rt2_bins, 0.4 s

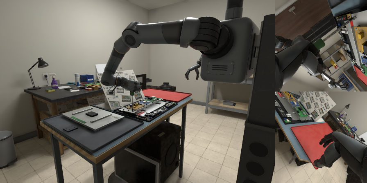R 447 -535 184, 0 1 -100, 86 51 0, 63, tips 16 7 123, 27 86 125, 6 86 125, -16 86 121. L 505 109 186, -13 -98 -15, 97 -15 16, 0, tips 23 -35 94, 25 -41 67, 6 -40 65, -13 -37 59. Base. Camera -131 809 370, 67 -71 -22, -73 -69 -1

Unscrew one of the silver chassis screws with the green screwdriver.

0 128 128 128 128 128 128 90 128 128 128 128 128 128 128 128 128 128 128 128 128 125 128 127 130 132 255 128 128 128 128 128 128 128 128 131 128 127 130 128 128 128
